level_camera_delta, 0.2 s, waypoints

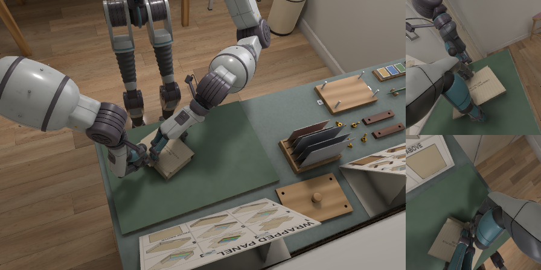R -116 869 401, 52 74 42, -54 67 -51, 0, tips 30 54 100, 26 59 154, 9 55 93. L -42 891 470, -15 98 -15, 71 21 67, 110, tips 21 7 153, 30 -122 155, 6 -124 154. Base. Camera 940, 7 86 50, 100 -8 0

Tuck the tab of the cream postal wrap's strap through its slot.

R496514501t500501500i500500500m500500500 L501504500500501500499t500500500i499500500m500504500 B500500499
